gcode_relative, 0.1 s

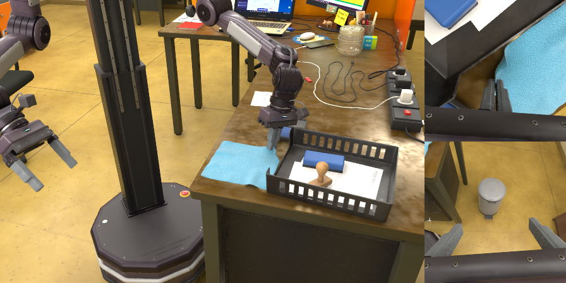R 449 -293 911, 56 41 -72, 74 -64 21, 110. L 421 305 774, 0 -19 -98, 0 -98 19, 2. Camera 1209 -262 1403, -76 36 -54, 45 89 -4

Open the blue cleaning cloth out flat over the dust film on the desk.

T2 G91 G1 X0.0 Y0.0 Z0.0 A0.0 B0.0 C0.0 S32.2
